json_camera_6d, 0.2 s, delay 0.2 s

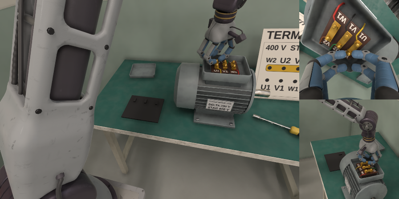R 240 -150 591, 10 63 77, -89 40 -21, 11, tips 19 -14 130, 18 14 131, -18 13 130, -18 -13 130. Base. Camera 535, -7 -73 -68
{"arm": {"position": [0.240, -0.150, 0.591], "rotation": [0.440, 0.666, -0.603, -0.893, 0.398, -0.211], "gripper": 0.011, "thumb": [0.019, -0.014, 0.130], "index": [0.018, 0.014, 0.131], "middle": [-0.018, 0.013, 0.130], "ring": [-0.018, -0.013, 0.130]}, "base": [0.000, 0.000, 0.000]}

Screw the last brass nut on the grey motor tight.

{"arm": {"position": [0.238, -0.151, 0.591], "rotation": [0.439, 0.666, -0.603, -0.893, 0.397, -0.211], "gripper": 0.002, "thumb": [0.019, -0.009, 0.130], "index": [0.018, 0.010, 0.131], "middle": [-0.018, 0.007, 0.130], "ring": [-0.018, -0.007, 0.131]}, "base": [0.000, 0.000, 0.000]}
